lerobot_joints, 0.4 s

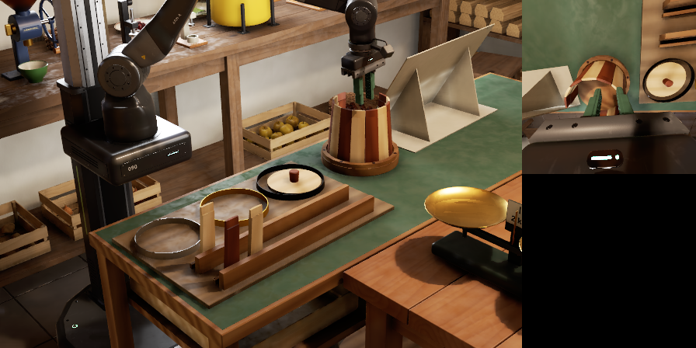R joints -43 49 56 4 72 41, 564 396 211, 0 8 -100, 1 -100 -8, 27. Torso joints 496. Base. Camera 1838 -975 936, -70 56 -45, 64 77 -4
{"j1.pos": -42.8, "j2.pos": 48.7, "j3.pos": 56.0, "j4.pos": 3.7, "j5.pos": 72.0, "j6.pos": 41.4, "grip.pos": 25, "t1.pos": 496.4, "forward.pos": 0.0, "left.pos": 0.0, "turn_left.pos": 0.0}

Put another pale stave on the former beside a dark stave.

{"j1.pos": -31.5, "j2.pos": 46.9, "j3.pos": 59.7, "j4.pos": 4.8, "j5.pos": 73.1, "j6.pos": 5.9, "grip.pos": 25, "t1.pos": 496.4, "forward.pos": -0.2, "left.pos": 0.1, "turn_left.pos": 0.0}
